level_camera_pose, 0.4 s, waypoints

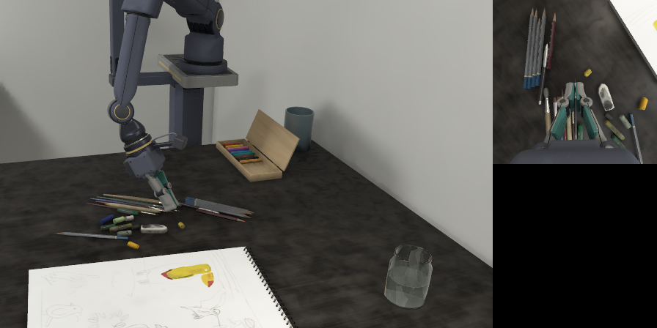R -127 601 1163, 48 87 -10, -20 0 -98, 2. Camera 643, 3 39 92, 100 -7 0
R468650541548587490480500402002

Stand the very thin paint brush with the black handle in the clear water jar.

R485650538548587490480500402000
